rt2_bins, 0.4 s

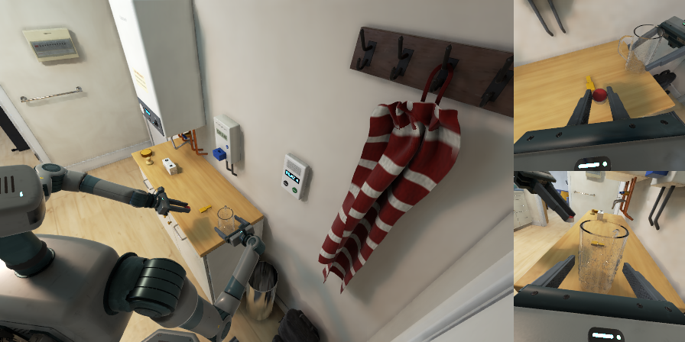R 616 -274 63, 66 68 -34, 72 -70 0, 116. L 654 -47 114, 44 -63 -65, -82 -57 0, 36. Camera -157 -482 1099, 77 6 -64, 10 -99 3

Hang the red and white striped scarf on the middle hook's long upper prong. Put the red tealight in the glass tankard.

0 129 129 127 128 128 128 23 128 128 128 128 128 128 198
